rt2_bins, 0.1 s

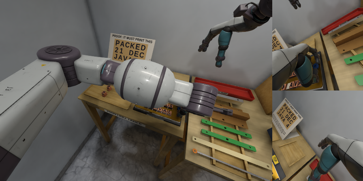R 684 -369 254, 0 0 -100, 100 0 0, 119, tips 21 -14 152, 30 130 154, 6 130 154. L 537 -243 29, 0 0 -100, -97 24 0, 3, tips 15 -39 134, 36 -71 135, 9 -55 95. Base. Head -3 46. Camera 243 -4 490, 70 -3 -72, -5 -100 0

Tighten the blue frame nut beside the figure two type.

0 128 128 128 128 128 128 0 128 128 128 128 128 128 128 128 128 128 128 128 128 128 128 255 126 131 128 130 125 129 128 128 128 128 128 128 128 128
